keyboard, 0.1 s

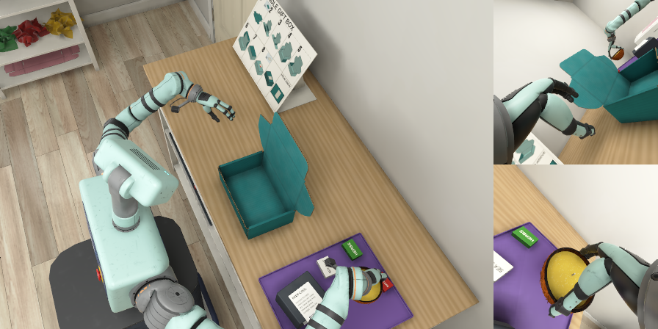R 340 1221 376, 0 100 0, 92 0 40, 81, tips 13 -17 100, 18 94 101, 3 93 104. L -69 1188 943, 58 77 -28, -69 64 34, 60, tips 12 -3 104, 18 -76 105, 3 -76 105. Base. Camera 2202, 1 84 54, 100 -1 0

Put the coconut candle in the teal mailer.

R> a21 r5 w9
